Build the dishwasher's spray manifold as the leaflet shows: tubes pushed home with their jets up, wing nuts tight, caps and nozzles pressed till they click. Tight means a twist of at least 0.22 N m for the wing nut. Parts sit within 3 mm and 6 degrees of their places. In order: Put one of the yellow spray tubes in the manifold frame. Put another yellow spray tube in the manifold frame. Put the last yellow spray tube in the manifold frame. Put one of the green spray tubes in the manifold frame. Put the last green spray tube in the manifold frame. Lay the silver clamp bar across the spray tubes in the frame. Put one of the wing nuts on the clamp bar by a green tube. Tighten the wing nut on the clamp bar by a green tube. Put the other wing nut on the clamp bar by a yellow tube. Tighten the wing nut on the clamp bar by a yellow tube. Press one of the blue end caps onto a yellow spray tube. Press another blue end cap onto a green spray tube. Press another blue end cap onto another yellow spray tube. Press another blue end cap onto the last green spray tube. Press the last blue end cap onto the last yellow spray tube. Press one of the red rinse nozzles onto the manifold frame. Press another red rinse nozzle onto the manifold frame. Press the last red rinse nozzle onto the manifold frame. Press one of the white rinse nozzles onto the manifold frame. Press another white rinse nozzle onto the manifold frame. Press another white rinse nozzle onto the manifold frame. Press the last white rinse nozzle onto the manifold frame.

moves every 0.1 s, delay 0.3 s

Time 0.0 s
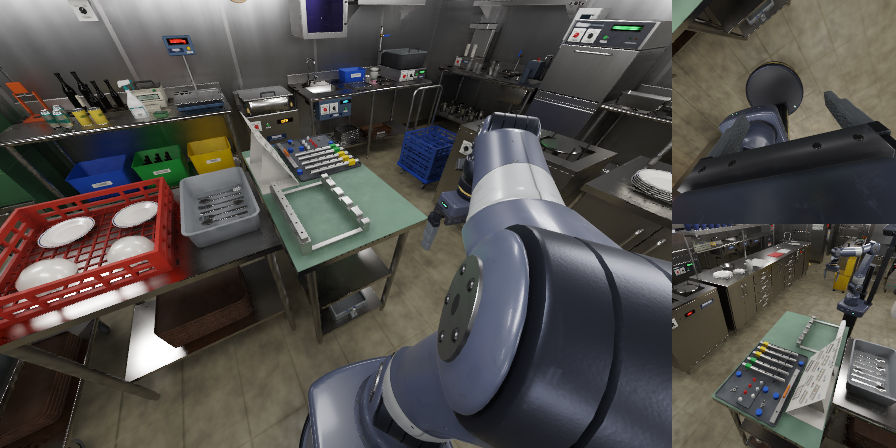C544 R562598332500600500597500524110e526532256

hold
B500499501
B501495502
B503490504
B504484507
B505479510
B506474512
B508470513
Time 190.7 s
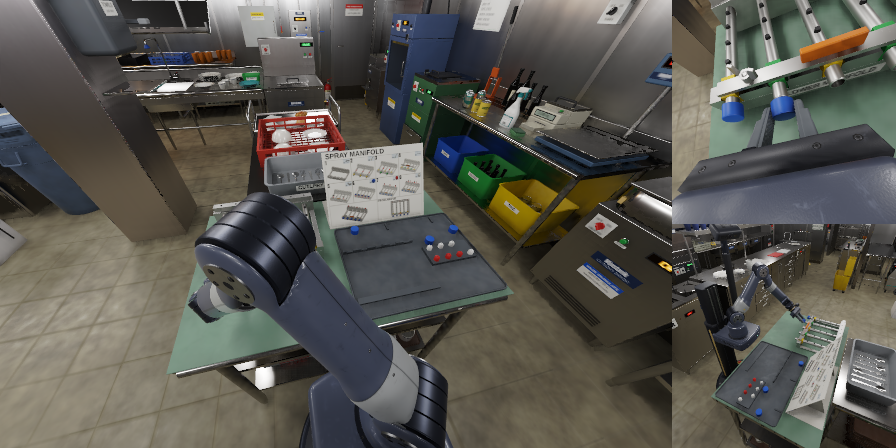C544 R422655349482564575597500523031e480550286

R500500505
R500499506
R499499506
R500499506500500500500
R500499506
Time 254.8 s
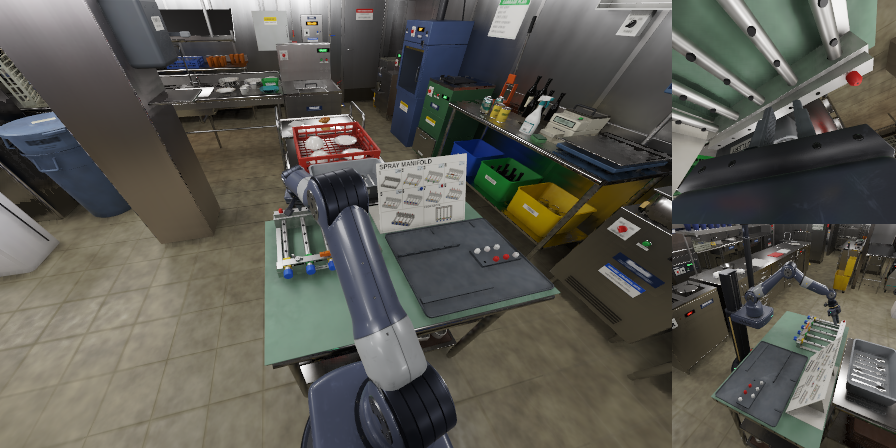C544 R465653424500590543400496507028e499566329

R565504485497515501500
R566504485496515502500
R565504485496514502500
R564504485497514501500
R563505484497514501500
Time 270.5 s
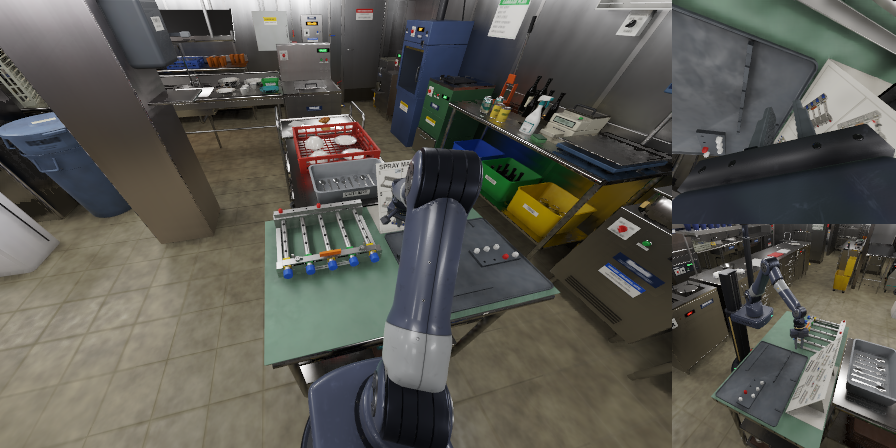C544 R564658404524594525423502564028e539553322

R566504488502512497500
R565503488502512498500
R565504487502512498500
R565504487502512497500
R565504487502512497500
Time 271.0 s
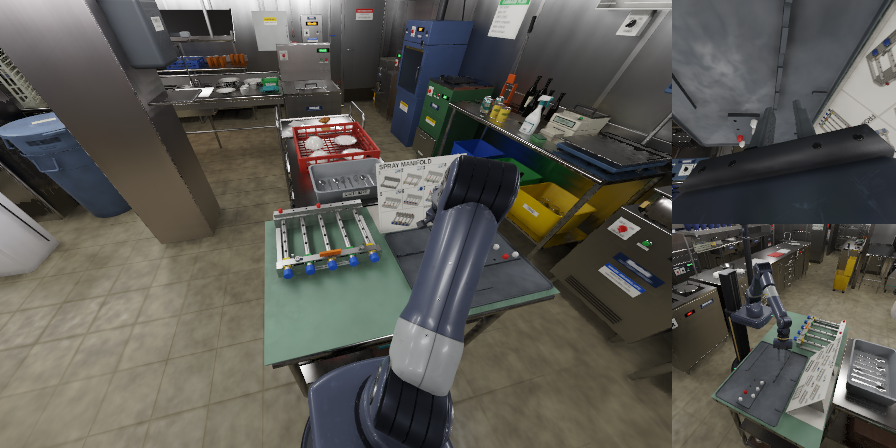C544 R603661397533592521441503581028e554556322

R565504487502512497500
R564504487502512498500
R562504488502512498500
R556504490502510497500
R546505491502508497500
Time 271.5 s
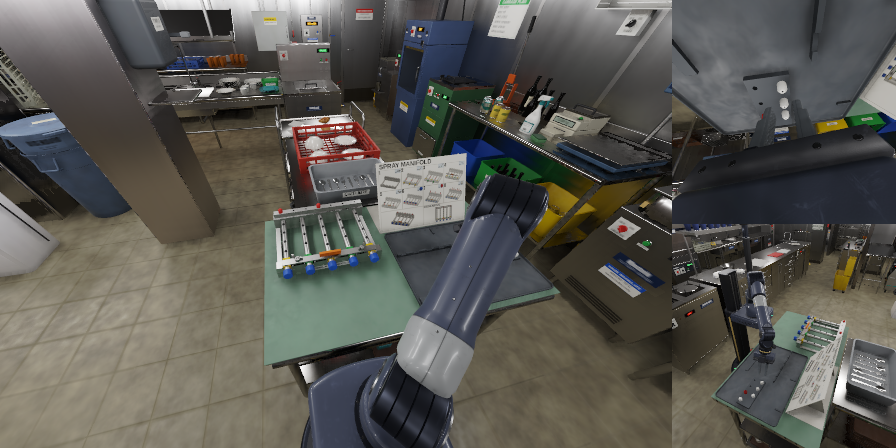C544 R639663391540590516461502592028e571565323

R533507493501506498500
R518509497501504499500
R507511499
R501508499
R499506499
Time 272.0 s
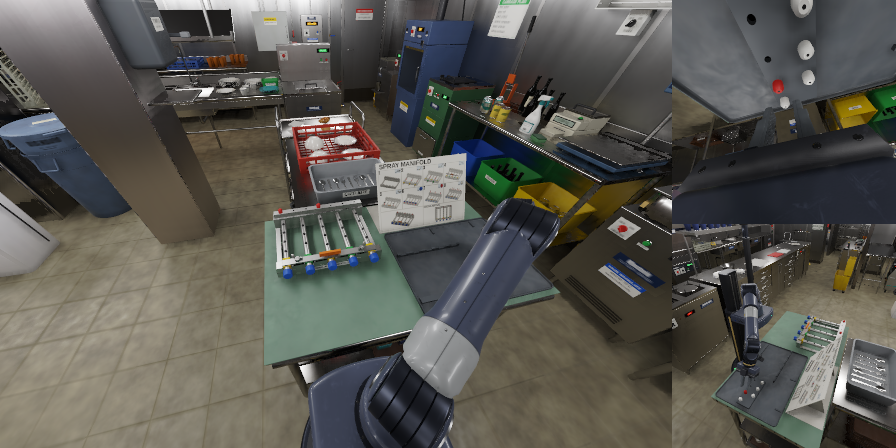C544 R662666387545589512475500597028e584579324

R499505499
R499505500
hold
hold
hold
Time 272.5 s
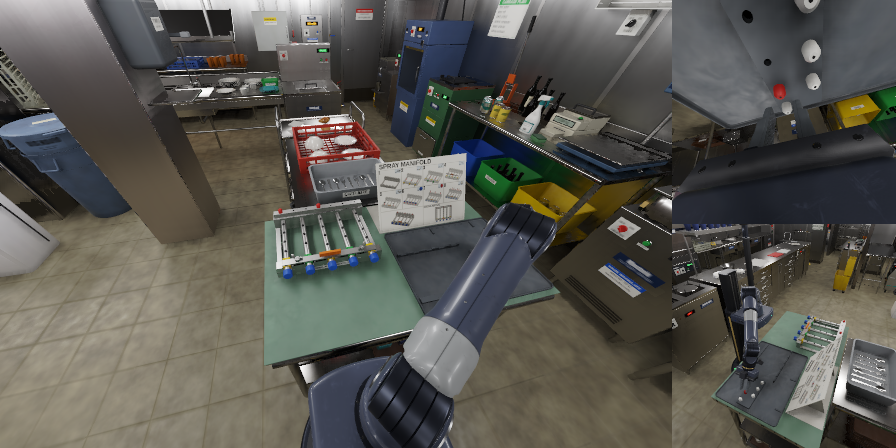C544 R665671387545588511477499597028e586582325

hold
hold
R497499499
hold
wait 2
R498506499
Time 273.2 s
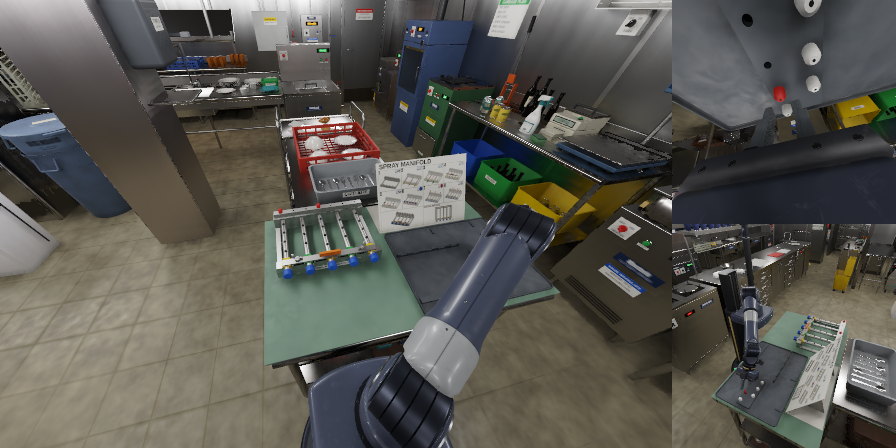C544 R664672387545588511477499597028e586583325

R496513498499500500500
R496513498
R498509498
R499507499
R500505499
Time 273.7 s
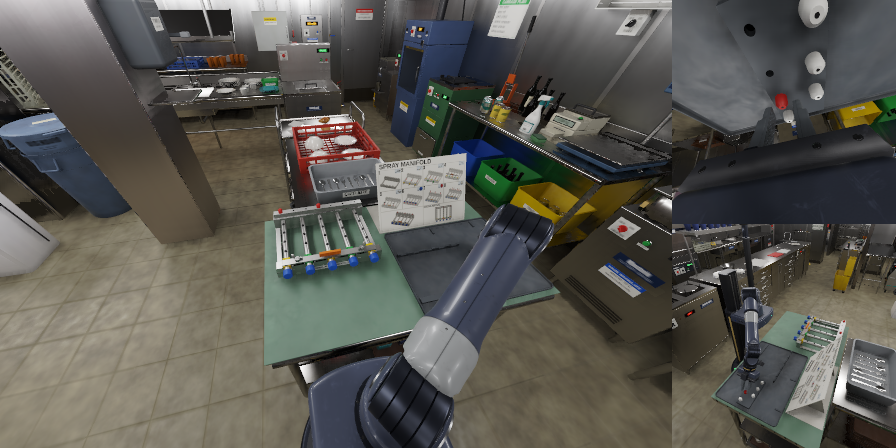C544 R663676387545588511477500597028e586584325

hold
R499500499
R499499499500500500472
hold
hold
hold
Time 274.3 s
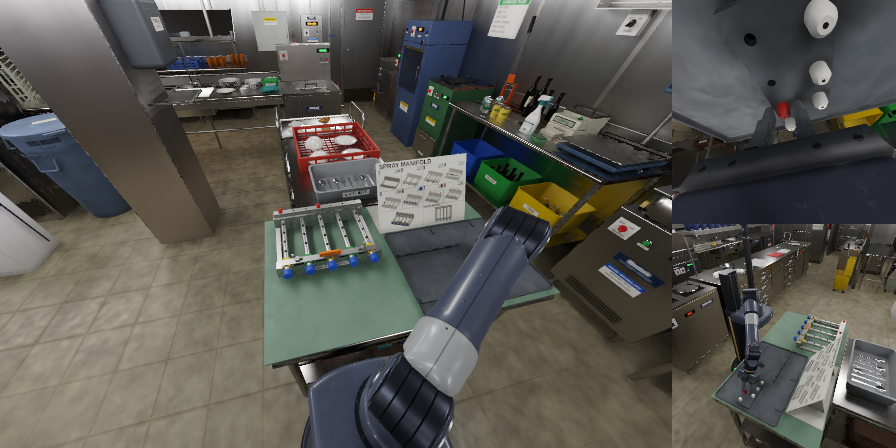C544 R663679387545588511477500597028e586585326

hold
hold
R499488499
R499476499
R499462500
R499455500
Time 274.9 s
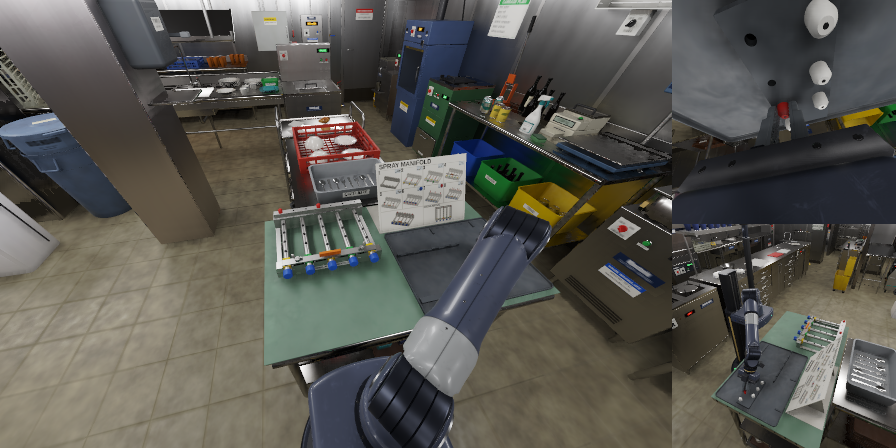C544 R663679386545589510477500597017e587585326

R494452499500499500500
R486457498500498500500
R474469497500495501500
R462479497500492501500
R449487496499490501500
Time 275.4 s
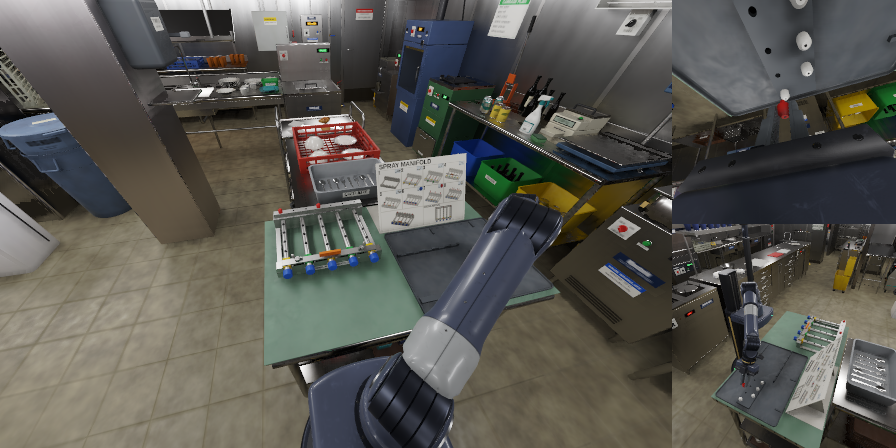C544 R662659386545588511476500597017e583575322

R440492496499488502500
R437494496499487502500
R436494495499487502500
R436494495499488503500
R435494495498487503500
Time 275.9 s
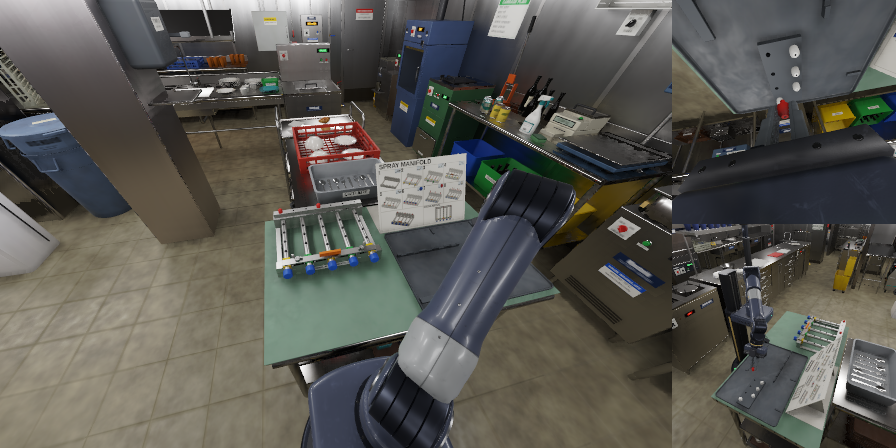C544 R643649385543589516464501593017e569558315

R437494495498487502500
R436493497499486502500
R437494503500486502500
R436495509500486502500
R440495518500486502500
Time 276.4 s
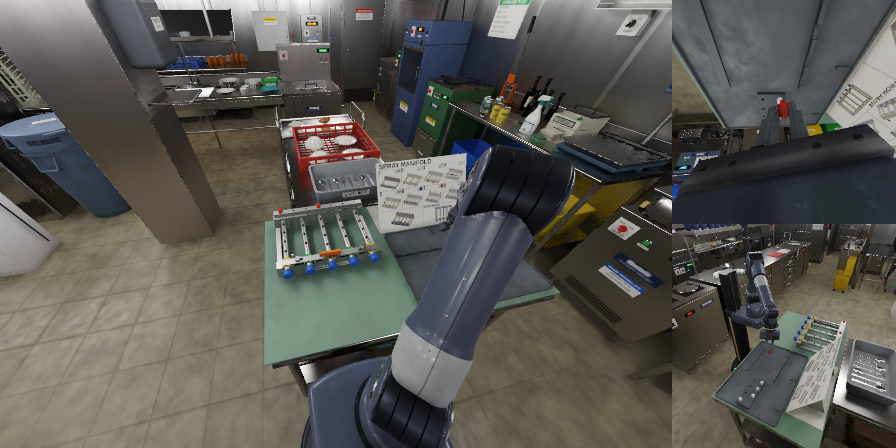C544 R605646382534591524440501580017e553544306

R442495526500485501500
R446496535500485500500
R450496541501486500500
R455496546502487501500
R458496549502487501500
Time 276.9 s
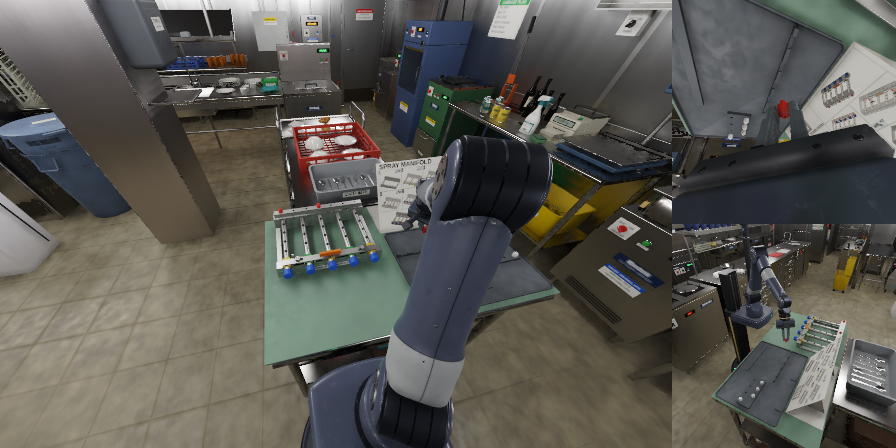C544 R572643388525592532421500561017e540540303

R460497551502486500500
R462498550503487499500
R461498551503487499500
R460497551503487500500
R461497551503487500500
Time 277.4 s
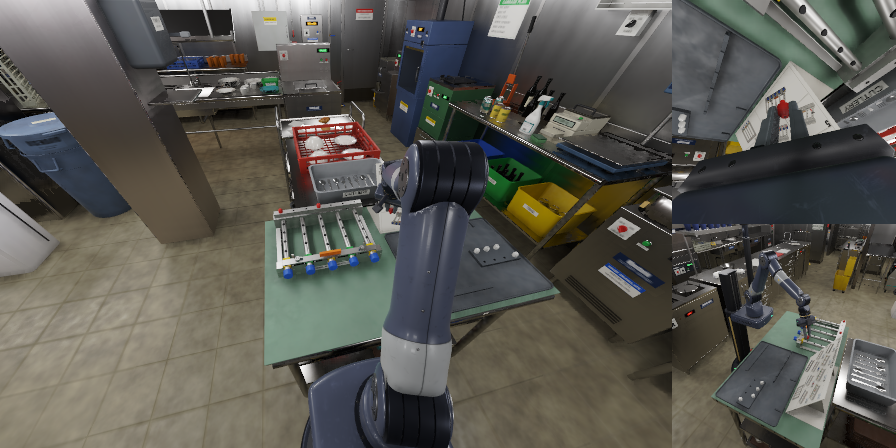C544 R549641410517591538409499542017e533547316

R464498547502488500500
R469502540502489499500
R476508532502491500500
R485516519502495500500
R493523509501498500500
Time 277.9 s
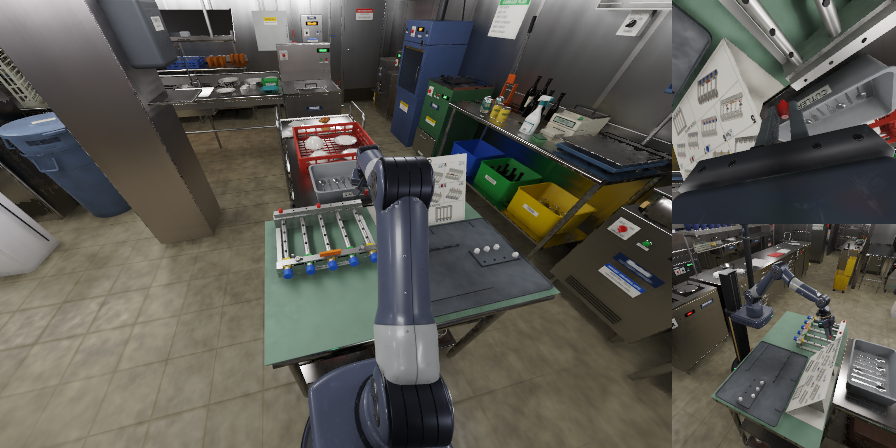C544 R525640439507589544401500517017e526562333

R498522503501499500500
R501518501
R501512499
R501507499
R501505499
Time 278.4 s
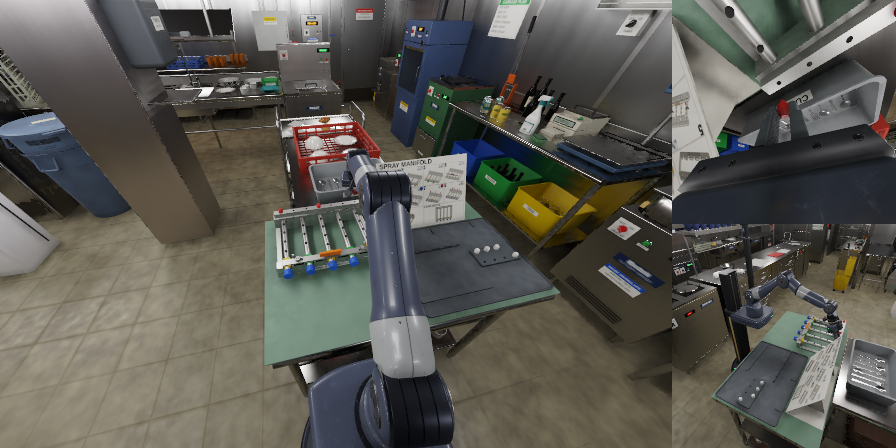C544 R517649449503588546400500507017e523573341

R501504499
R501502499
hold
hold
hold
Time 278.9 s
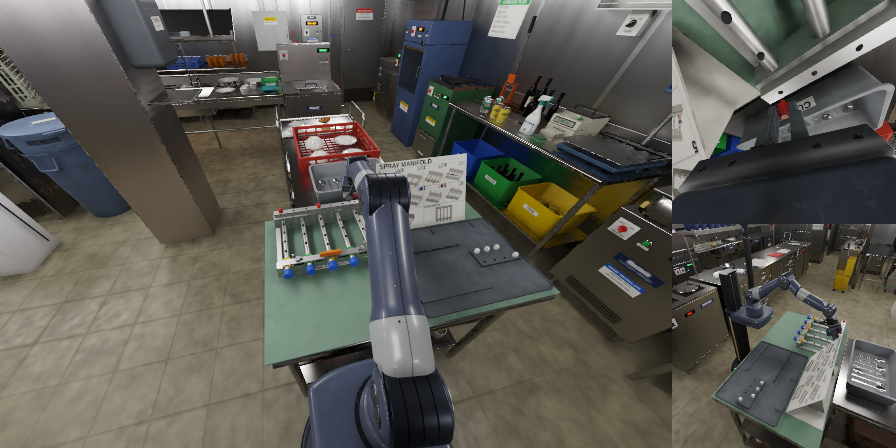C544 R518654449503588547400500507017e523575342

hold
R501499499
hold
hold
R501499499
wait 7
R500500498
R500502498
R500503499
R500503499
R500503499
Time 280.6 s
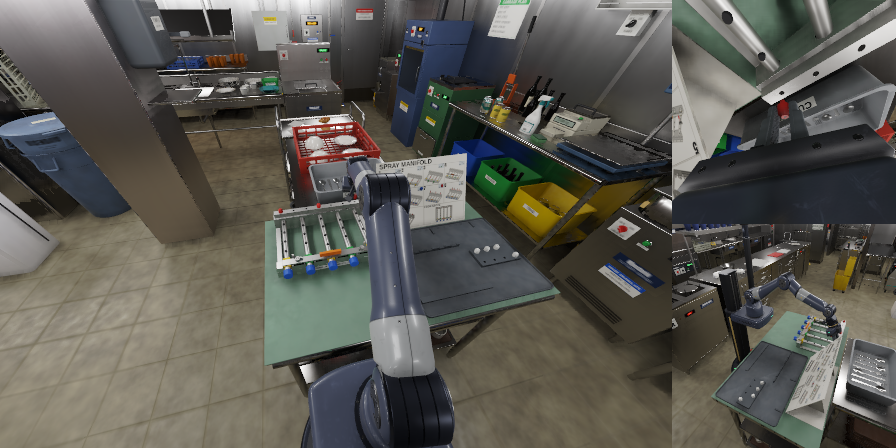C544 R518655449503588547400500507017e523575342

R500503498
R500502499
R500502499
R500503499
R500503499
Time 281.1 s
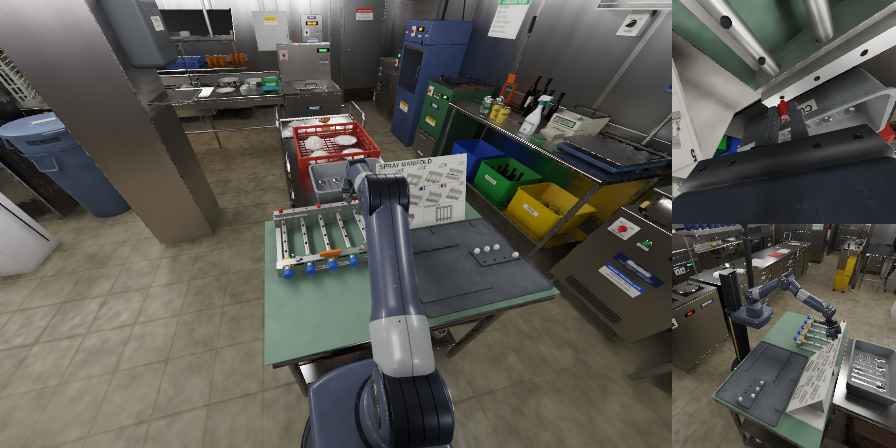C544 R518656449503588547400500507017e523575342

R501503499
R500504499
R500505499
R500506499
R500507499
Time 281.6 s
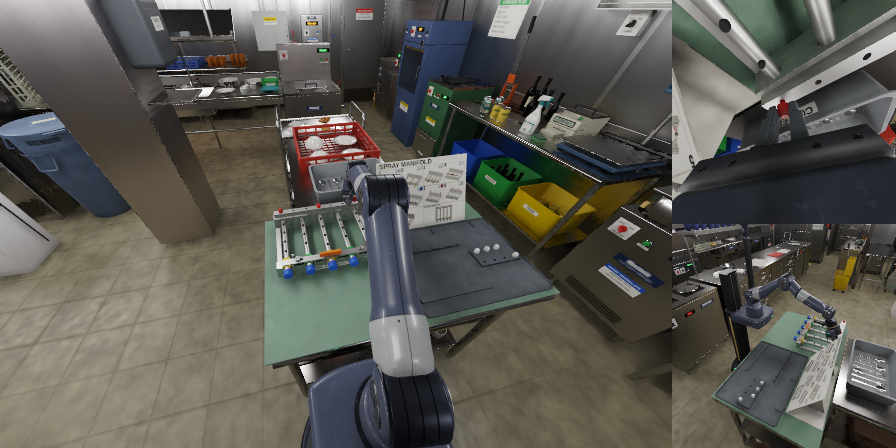C544 R518658449503588547400500507017e523576343

R500508499
R500509499
hold
hold
R500503499
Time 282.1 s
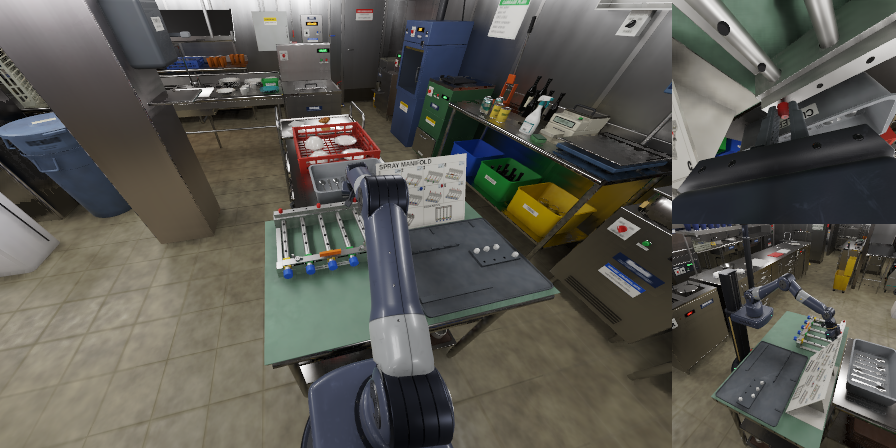C544 R518660449504588547400500507017e523577343

R500501499499500500515
R500501499499500500511
hold
hold
R500498499
R500491499
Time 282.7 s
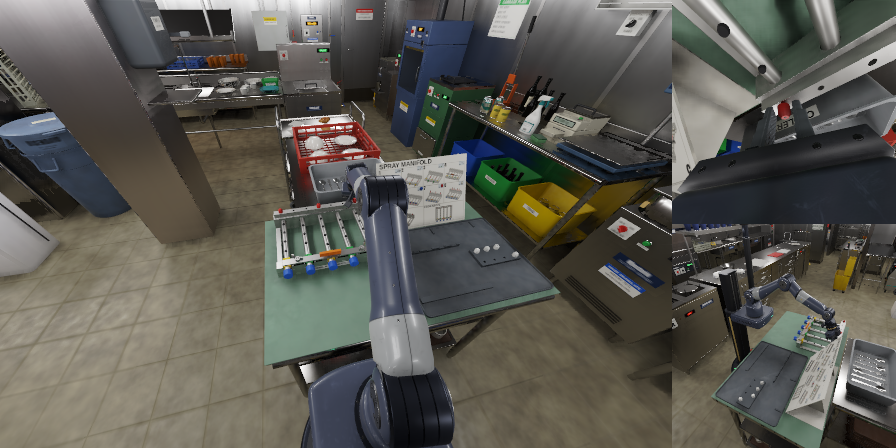C544 R518660449504588547400500508029e523577343

R501480499
R501466499
R502459498
R505462493500502501500
R510473486500504501500
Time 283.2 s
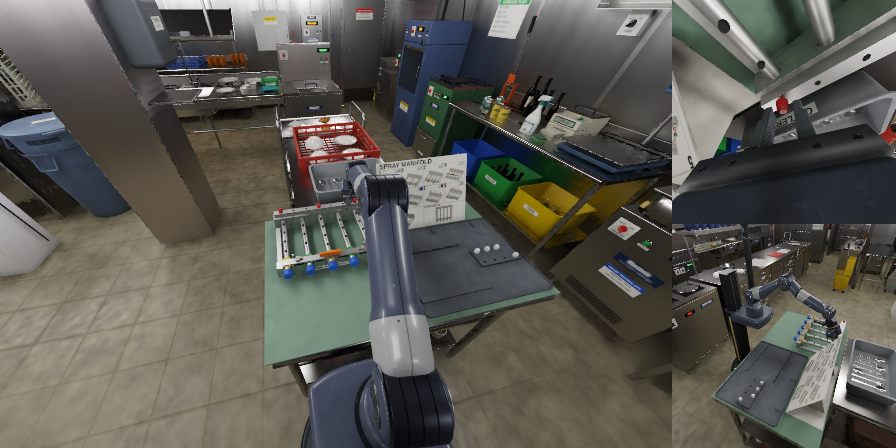C544 R518657449504588547400500507028e523575342

R518485475499507500500
R525495465499510500500
R532500455498513501500
R536502449498514501500
R537504446498515501500
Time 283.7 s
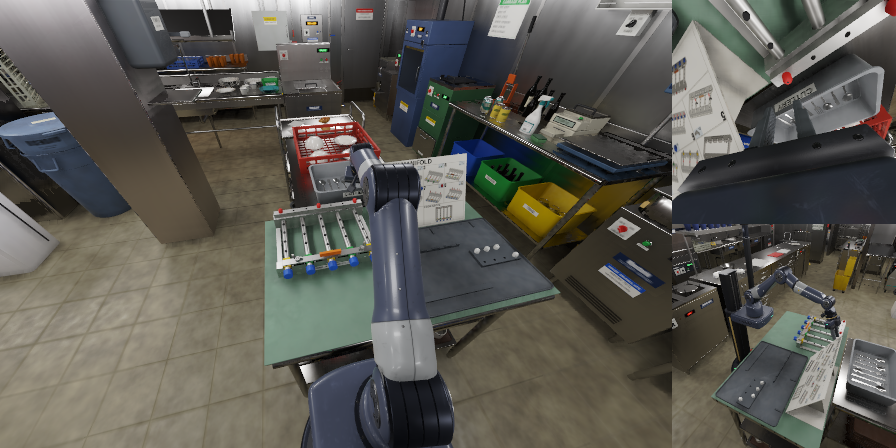C544 R522641443506589546401500513028e525565335

R537505445497515501500
R538504444497516501500
R539503446497516500500
R543503447498516500500
R546503451498517500500
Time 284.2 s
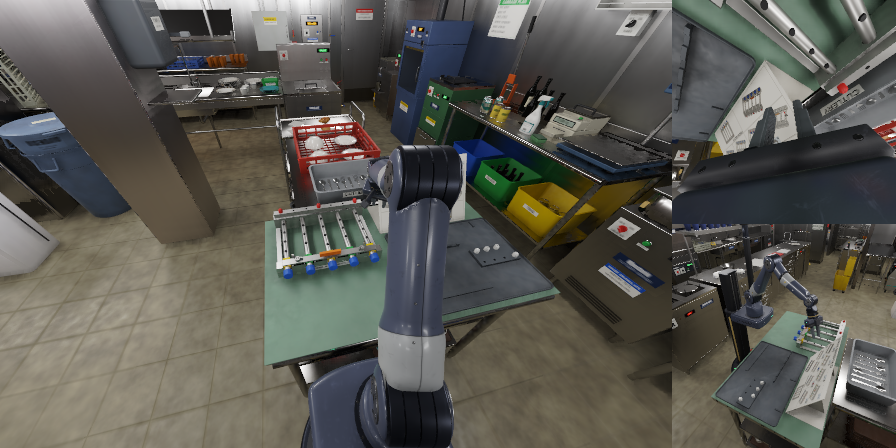C544 R541642417515590540408498539028e531549319

R551504460498517500500
R557505469498518500500
R562507479499518499500
R565508488500517498500
R564508498501516498500
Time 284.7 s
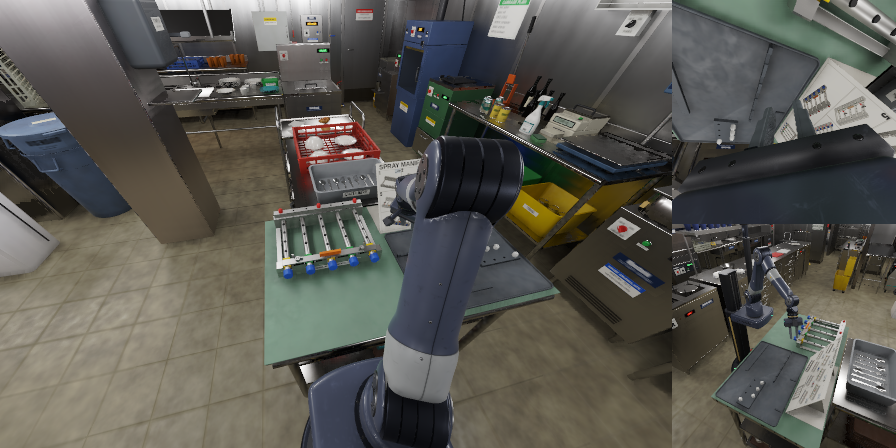C544 R565644391526591531424499565028e538541305

R565508505501516498500
R566508510501516497500
R564507511501515497500
R563507511501514497500
R563509510501514497500
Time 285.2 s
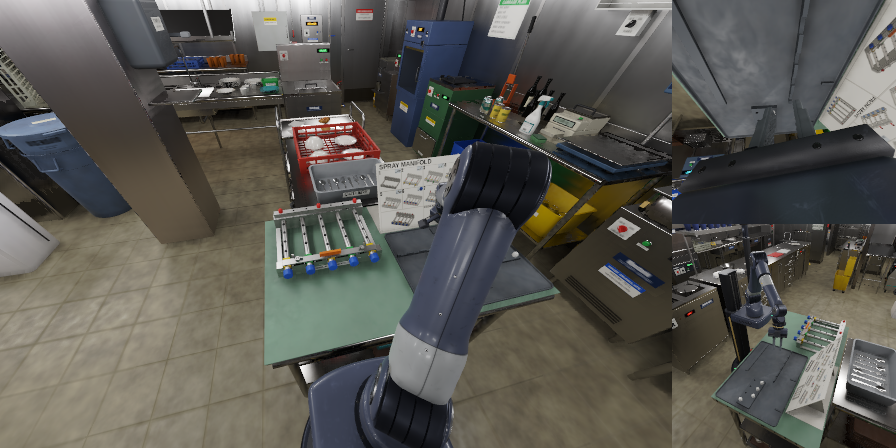C544 R600649386535591522448500585028e551546311

R553513508501512497500
R540517506501509498500
R523524504501506499500
R510529502501503499500
R503527501
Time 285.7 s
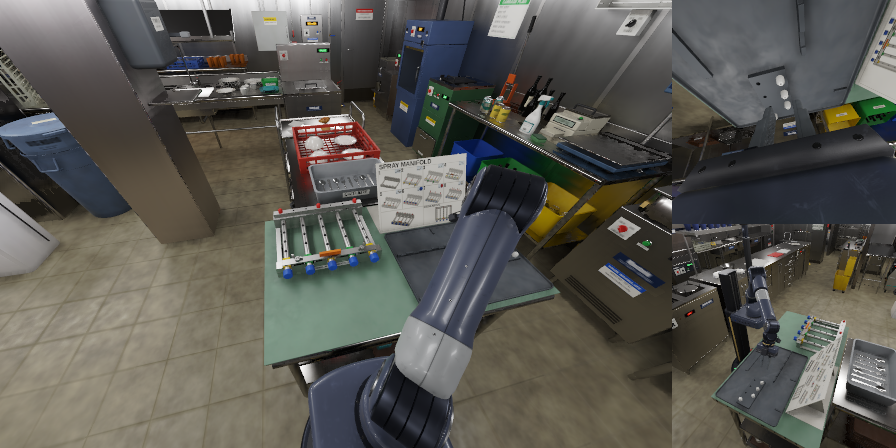C544 R632654392544589512472500596028e566561322

R500521500
R499513499
R499508499
R500505499
R500504499
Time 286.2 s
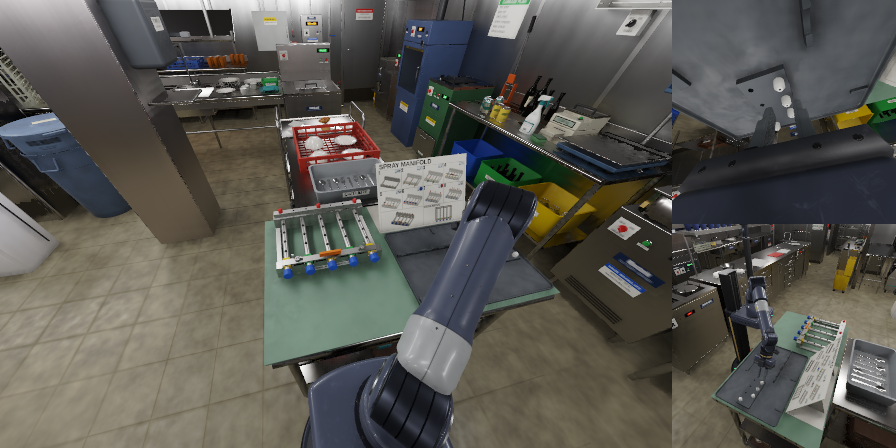C544 R639667393545589511478500597028e572571327

R499502499
hold
hold
hold
hold
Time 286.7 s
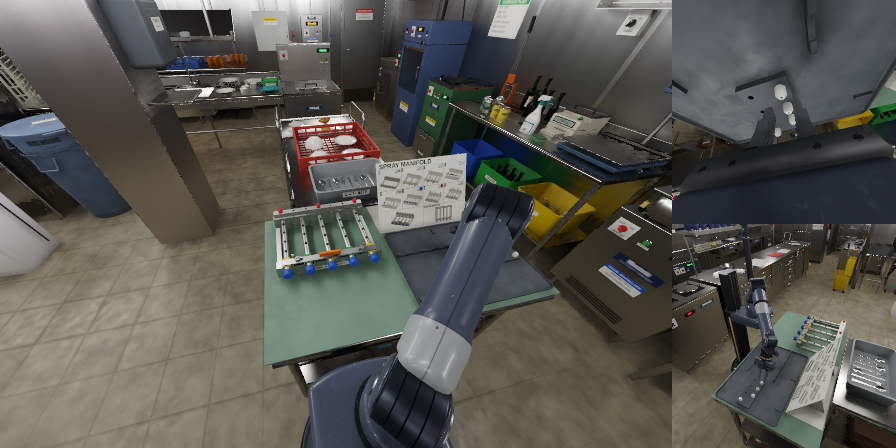C544 R639671393545588511478500597028e573573328

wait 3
R499507499
R499514499
R500515499
R500511500
R500507499
R500505499
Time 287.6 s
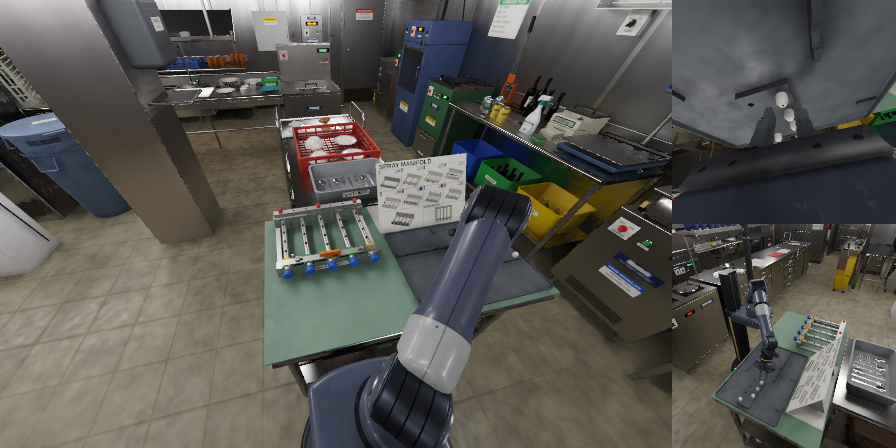C544 R639675393545589511477500597028e573574329

R500502499
hold
R499499499500500499472
hold
hold
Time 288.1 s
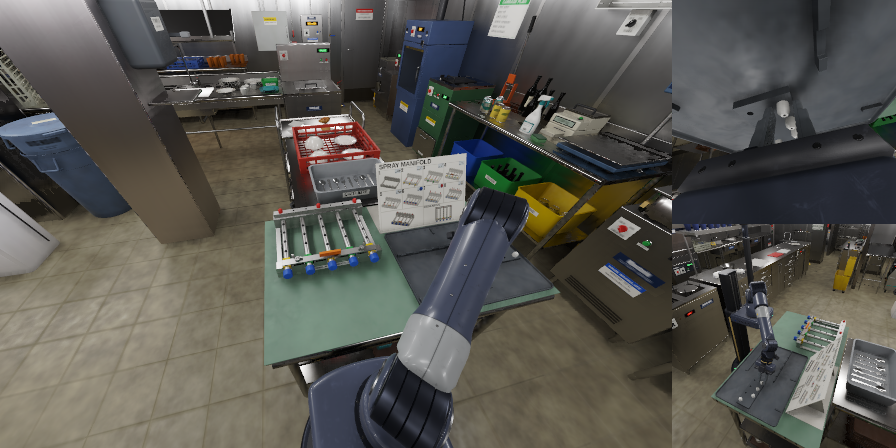C544 R639679393545588511477500597028e574577330

hold
hold
hold
R500488500
R499476500
R494467500500499500500
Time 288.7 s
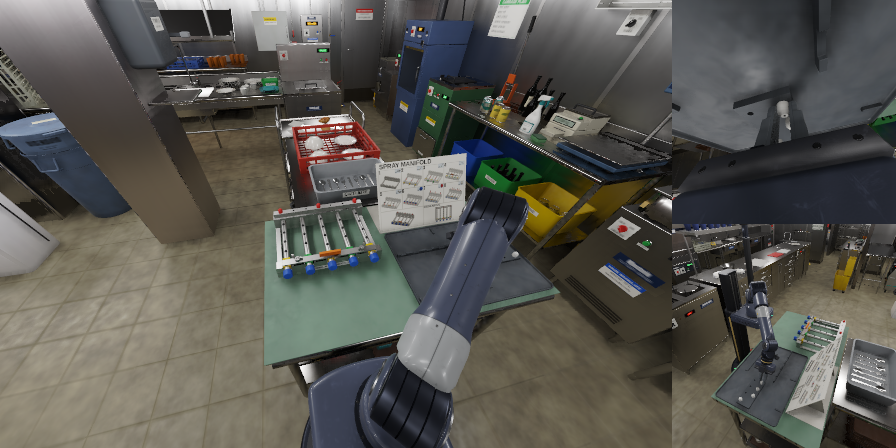C544 R639679393546588511477500597017e574577330

R486466501500497500500
R474472505500494500500
R461481508500491500500
R449489512500489500500
R441493514500487501500
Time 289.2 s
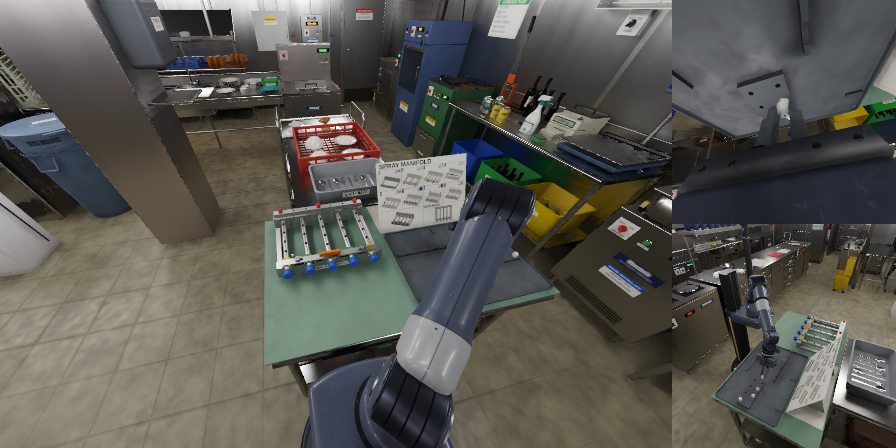C544 R635665394546588512474500597017e570569327

R437496515500486501500
R438497515500486500500
R437496515500485500500
R436495515500485501500
R436495514500486501500
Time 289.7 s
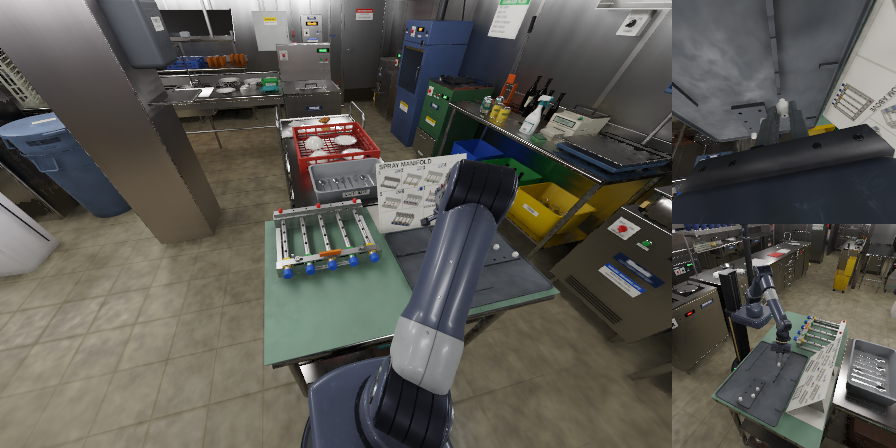C544 R606660401542588522453500588017e557559325

R436496514500486500500
R437497513500486500500
R436497514500485501500
R438496514500485501500
R437495514500485501500
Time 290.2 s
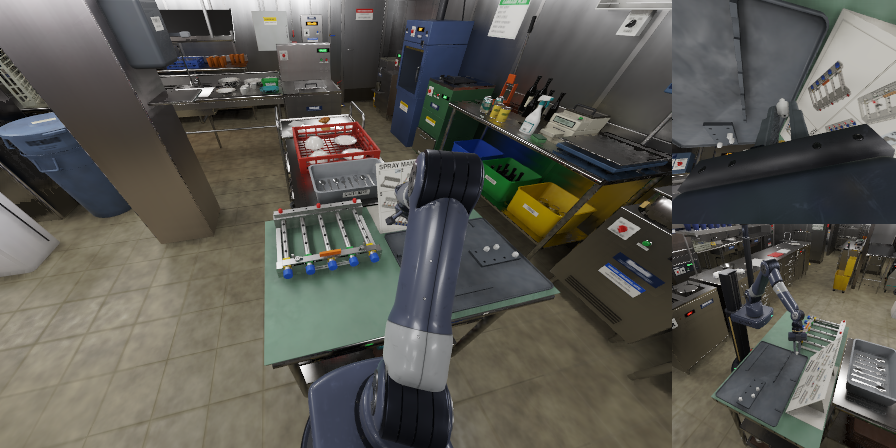C544 R574658408535588532433500574017e541554324

R436495514500486501500
R437495513500486500500
R437495513500485500500
R437495514500486501500
R437495514500486501500
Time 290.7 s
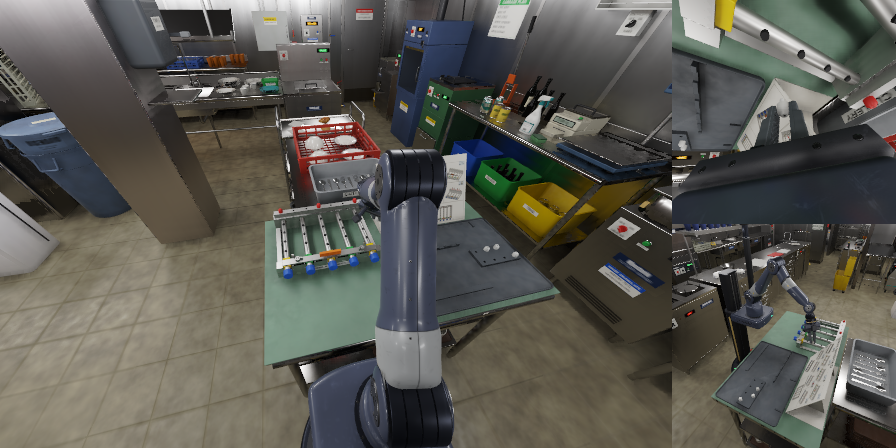C544 R535656416524588540414500551017e528554324

R436495514500485500500
R437495514501485500500
R437494514501486501500
R438494513500486501500
R438496513500486501500
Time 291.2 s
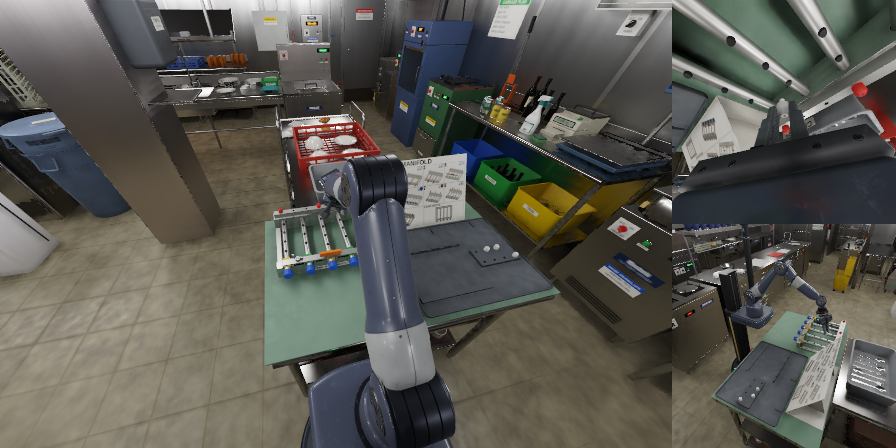C544 R500654424513588545403501525017e514558327

R439496513500486501500
R442496513500486500500
R451496510501488500500
R463498507501491501500
R476500504500494501500
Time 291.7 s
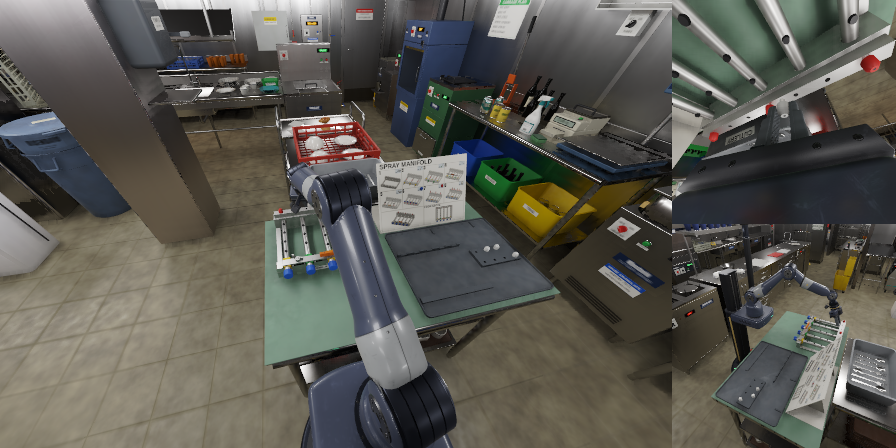C544 R466651431500589546400500499017e501567331

R486503502500497501500
R495504500
R500504500
R502505500
R502505499
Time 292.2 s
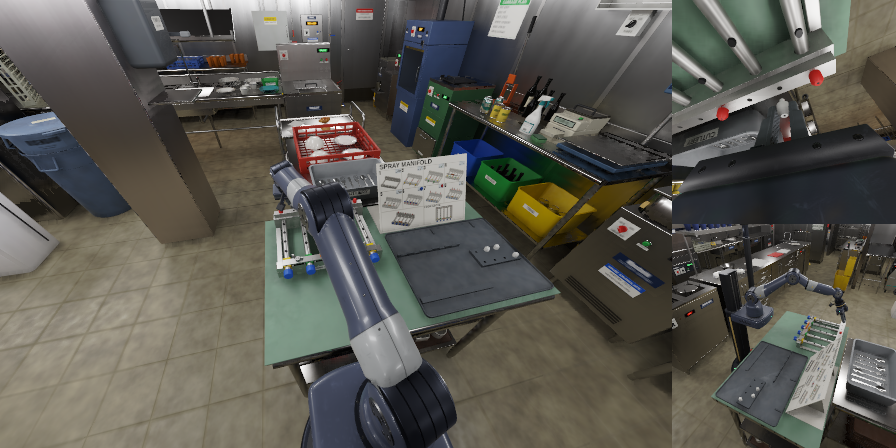C544 R450652433494588546401500487017e493577334

hold
hold
hold
hold
hold
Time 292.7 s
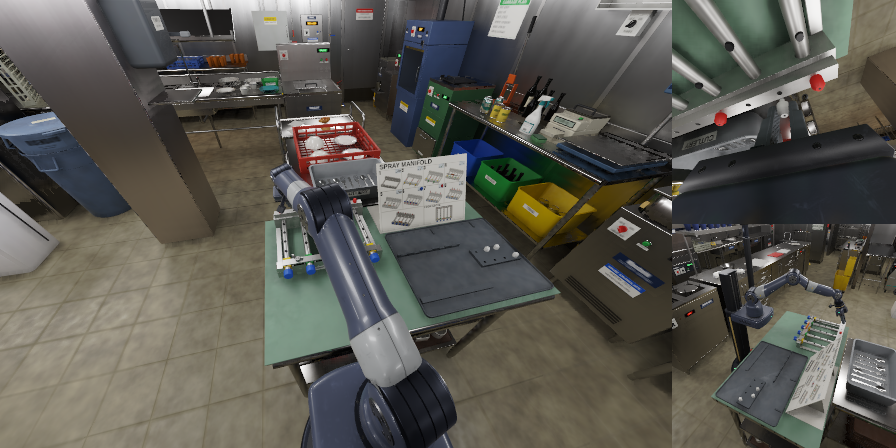C544 R451655433494588546401500487017e493578335

hold
R502499500
hold
R502499499
hold
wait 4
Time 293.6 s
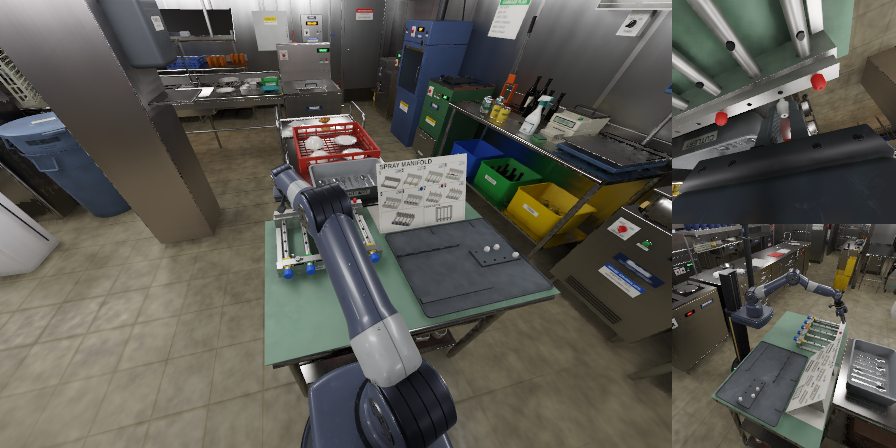C544 R451654434494588546401500487017e493578335

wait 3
R502501499
R502502498
R501503498
R501503499501499500500
R501503499
R501502499500500500500
R501502499
R501502499
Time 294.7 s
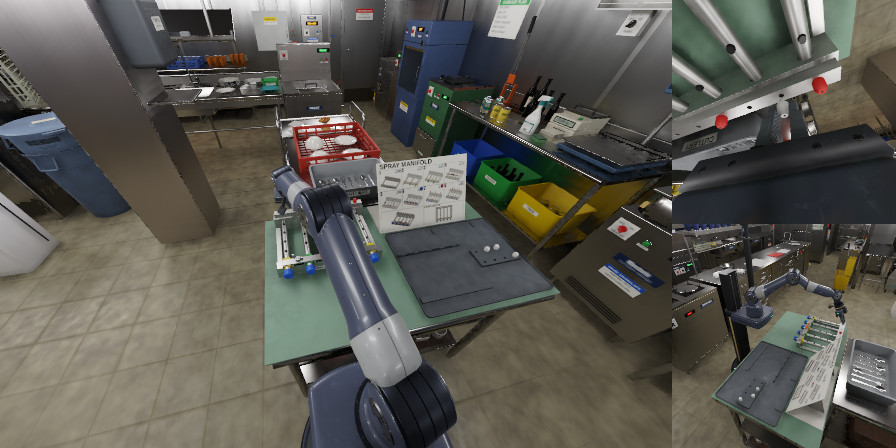C544 R451656433493588547401500486017e493578335

R501502499
R501503499
R501504499
R501505499
R501506499
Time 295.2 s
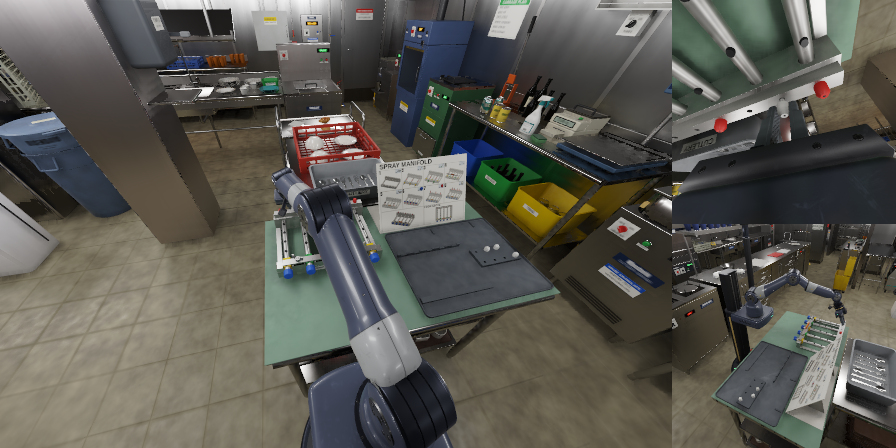C544 R451658433494588547401500486017e493579335

R502507499
R502508499
R502509499
R502507499
hold
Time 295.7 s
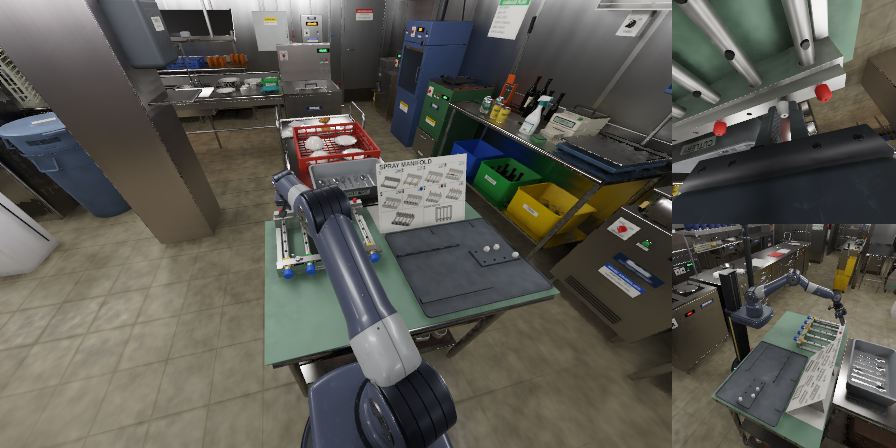C544 R451659433493588547401500486017e493579336

hold
R502504499
R501502499499500499515
R501502499499500500511
hold
R501500499500500500500
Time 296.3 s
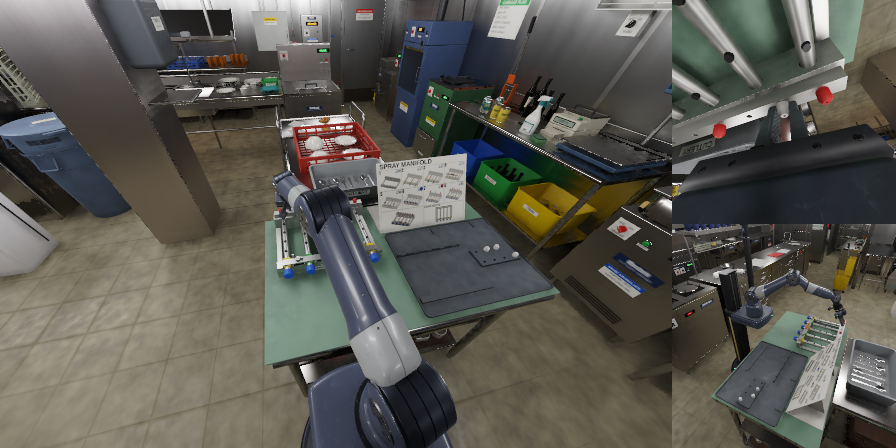C544 R451660433493588547401500486017e493579336

R501499499
R501492499
R503483499
R510477498500502500500
R520480496500504500500
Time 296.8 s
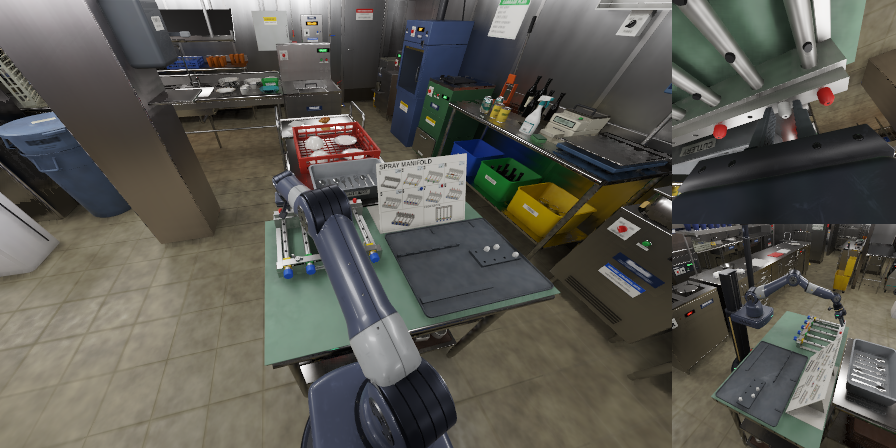C544 R451660433494588547401500486028e493580336

R533488493500507501500
R545496491499509501500
R554502489498511501500
R561503488499513501500
R564503487499514500500
